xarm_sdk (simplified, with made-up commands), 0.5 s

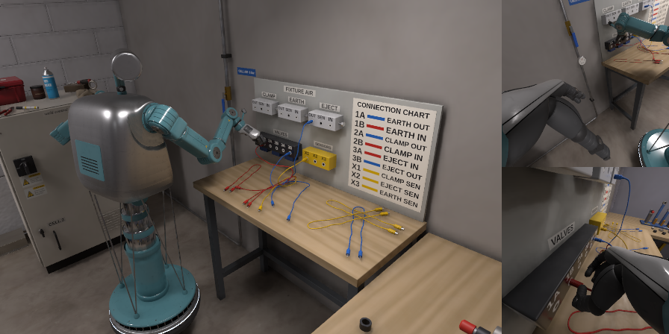R 613 -314 141, 54 -8 -84, -24 -97 -6, 11, tips 18 28 106, 18 65 108, 6 43 74. L 307 350 230, -18 -38 -91, -91 42 0, 96, tips 15 12 123, 21 -106 124, 4 -106 125. Base. Camera -813 -1308 790, 73 55 -41, 58 -81 -6
right.set_servo_cartesian([612.7, -314.4, 141.4, -175.7, -32.7, -16.3])
right.set_gripper_position(96)
right.move_thumb(17.6, 28.4, 105.9)
right.move_index(18.0, 65.2, 107.6)
right.move_middle(6.1, 43.3, 74.4)
left.set_servo_cartesian([306.8, 349.9, 230.1, -179.9, -25.0, -114.8])
left.set_gripper_position(850)
left.move_thumb(15.2, 12.0, 123.1)
left.move_index(21.2, -105.7, 124.2)
left.move_middle(4.1, -106.2, 125.3)
base.move(0.0, 0.0, 0.0)

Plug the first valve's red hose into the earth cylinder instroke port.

right.set_servo_cartesian([568.4, -311.5, 146.5, -176.5, -32.6, -0.4])
right.move_thumb(17.6, 28.2, 105.9)
right.move_index(18.0, 65.3, 107.5)
right.move_middle(6.1, 43.4, 73.8)
left.set_servo_cartesian([306.7, 349.7, 230.2, -179.9, -25.0, -114.8])
